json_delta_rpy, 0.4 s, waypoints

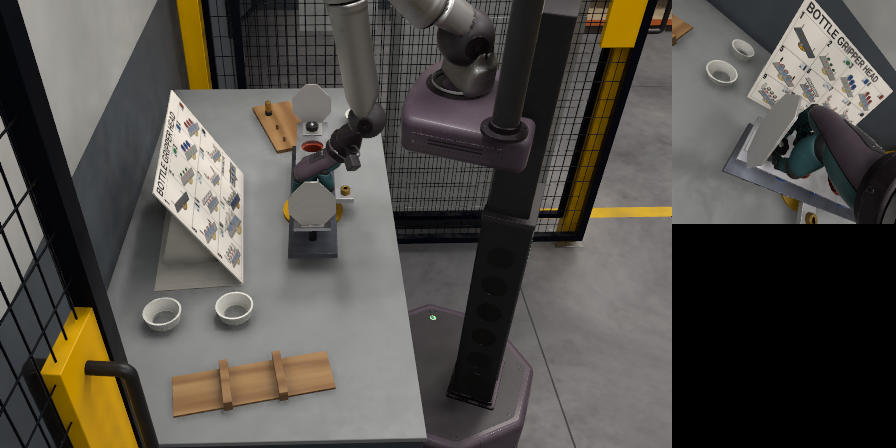R 307 232 149, 0 0 -100, 94 33 0, 16, tips 14 25 124, 16 68 125, 6 45 70, -10 42 62, -22 41 56. Base. Camera -147 1282 1033, 27 -72 -63, -93 -36 0

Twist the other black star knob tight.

{"arm": {"position": {"x": -0.1, "y": 0.7, "z": 0.3}, "grip": 0.21, "thumb": {"thumb_x": -11.1, "thumb_y": -1.8, "thumb_z": 0.0}, "index": {"index_x": 10.8, "index_y": 0.8, "index_z": 0.0}, "middle": {"middle_x": 0.0, "middle_y": 0.0, "middle_z": -0.8}, "ring": {"ring_x": 0.0, "ring_y": 0.0, "ring_z": 0.1}, "little": {"little_x": 0.2, "little_y": 0.0, "little_z": 0.1}}, "base": {"forward": -0.1, "left": -0.1, "turn_left": 0.0}}
